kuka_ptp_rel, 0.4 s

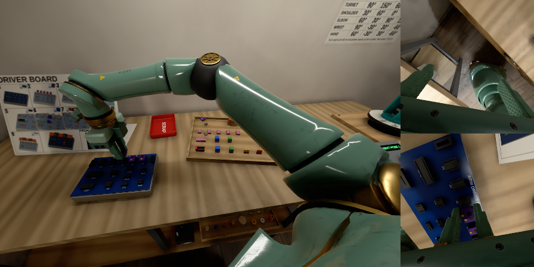R joints 118 8 -107 69 -101 99 -26, 580 -27 80, 0 0 -100, 80 -60 0, 23. L joints 146 64 -108 103 164 -136 90, 452 360 236, 0 0 -100, 0 -100 0, 110. Torso joints 231. Base. Head -38 40. Camera 181 -52 414, 61 -47 -64, -61 -79 0

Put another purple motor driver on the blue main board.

R: PTP_REL {A1 -1.30, A2 -1.80, A3 -0.33, A4 -1.72, A5 -0.20, A6 -1.05, A7 -3.20}
R: GRIP(0.0)
